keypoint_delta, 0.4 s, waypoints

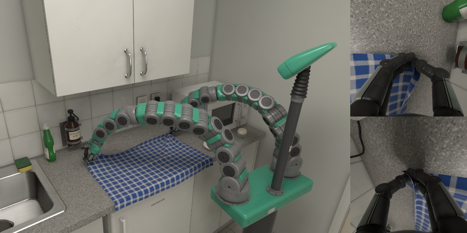R 18 826 1643, -33 88 34, 57 47 -67, 0, tips 0 -4 146, 12 4 148, -12 5 148. L -446 825 1246, -48 86 17, -53 -44 72, 0, tips 0 13 143, 12 6 144, -12 0 146. Camera 870, 2 40 92, 100 -5 0

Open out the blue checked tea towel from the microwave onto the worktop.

R491503507498497504498498504t500518490i500485493m500484493 L494504507496497502495498502t500491496i500506497m500510495
